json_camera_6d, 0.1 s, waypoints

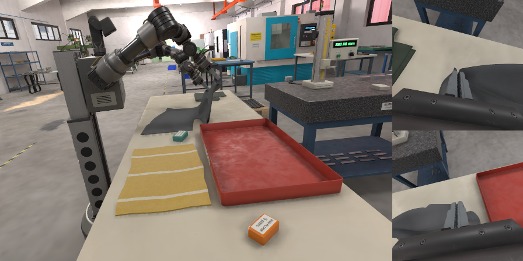R 115 -287 1252, 71 63 31, 10 35 -93, 3. L 84 -293 1633, 71 63 31, 10 35 -93, 5. Base. Camera 444, -7 -93 -35
{"right": {"position": [0.115, -0.287, 1.252], "rotation": [0.700, -0.689, -0.188, 0.095, 0.351, -0.931], "gripper": 0.003}, "left": {"position": [0.084, -0.293, 1.633], "rotation": [0.699, -0.691, -0.185, 0.095, 0.346, -0.933], "gripper": 0.005}, "base": [0.000, 0.000, 0.000]}

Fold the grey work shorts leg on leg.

{"right": {"position": [0.106, -0.293, 1.249], "rotation": [0.696, -0.694, -0.185, 0.095, 0.344, -0.934], "gripper": 0.002}, "left": {"position": [0.079, -0.297, 1.633], "rotation": [0.696, -0.694, -0.186, 0.096, 0.347, -0.933], "gripper": 0.000}, "base": [0.000, 0.000, 0.001]}
